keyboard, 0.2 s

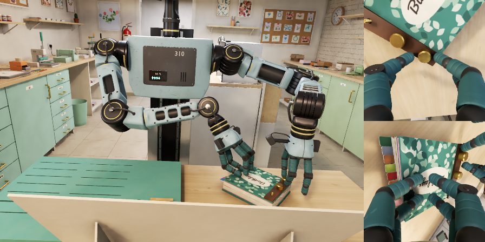R 206 387 667, 51 77 -39, 61 -64 -47, 7, tips 19 -9 129, 19 14 131, -19 14 131, -19 -9 129. L 337 381 624, 0 100 0, 17 0 99, 28, tips 18 21 131, 19 -23 131, -19 -56 131, -19 56 131. Base. Camera 441, 1 33 94, 100 -4 0

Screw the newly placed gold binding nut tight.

R> z6 L> w3 q10
